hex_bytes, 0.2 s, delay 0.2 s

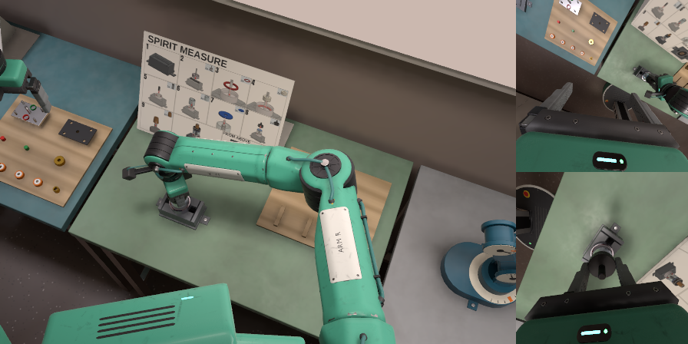R -203 1202 548, 0 100 -1, -39 0 92, 49. L -489 893 602, 1 100 1, 100 -1 -6, 110. Base. Camera 1326, 0 89 45, 100 0 0

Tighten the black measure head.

8067F58007E57FF32A772800800800800800800000800800800
